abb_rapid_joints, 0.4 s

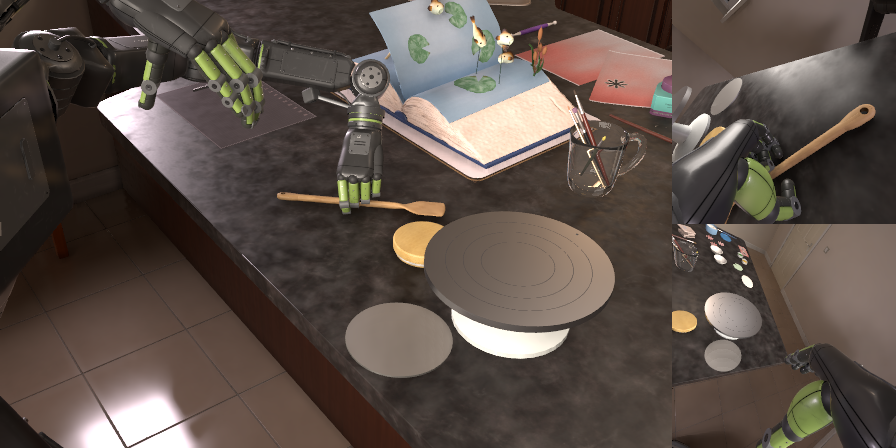R joints 141 20 -87 104 -75 94 -95, 358 -2 414, 0 0 -100, 100 0 0, 96, tips 15 -12 123, 21 106 124, 4 106 125, -13 107 122, -28 104 102. L joints 58 65 -65 60 117 -86 -101, 440 452 -4, -1 0 -100, -1 100 0, 17, tips 17 -24 107, 17 -69 108, 7 -43 74, -10 -40 65, -21 -39 59. Torso joints 475. Camera 644 -732 794, -16 81 -57, 98 18 -1
T_ROB_R: MoveAbsJ [140.8,19.9,-86.8,103.9,-75.5,94.5,-95.0], vmax, fine, tool0;
T_ROB_R: g_MoveTo 96.0;
T_ROB_R: Set_thumb [15.0,-11.9,123.1];
T_ROB_R: Set_index [21.1,105.6,124.2];
T_ROB_R: Set_middle [3.9,106.2,125.3];
T_ROB_R: Set_ring [-12.5,106.7,121.6];
T_ROB_R: Set_little [-28.2,104.4,102.2];
T_ROB_L: MoveAbsJ [57.6,65.1,-64.8,60.1,117.5,-85.9,-101.5], vmax, fine, tool0;
T_ROB_L: g_MoveTo 17.3;
T_ROB_L: Set_thumb [16.7,-23.8,106.9];
T_ROB_L: Set_index [17.0,-68.8,107.7];
T_ROB_L: Set_middle [6.6,-43.4,73.8];
T_ROB_L: Set_ring [-10.1,-40.2,65.3];
T_ROB_L: Set_little [-21.4,-39.2,59.0];
Set_torso [475.2];

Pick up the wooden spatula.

T_ROB_R: MoveAbsJ [139.5,19.9,-87.2,105.7,-77.4,92.5,-94.2], vmax, fine, tool0;
T_ROB_L: MoveAbsJ [59.5,67.8,-63.2,64.3,117.6,-87.1,-95.9], vmax, fine, tool0;
T_ROB_L: g_MoveTo 16.1;
T_ROB_L: Set_thumb [16.3,-24.8,106.5];
T_ROB_L: Set_index [16.9,-68.2,107.7];
T_ROB_L: Set_middle [6.6,-43.4,74.4];
T_ROB_L: Set_ring [-10.1,-40.2,66.3];
T_ROB_L: Set_little [-21.1,-39.3,59.1];
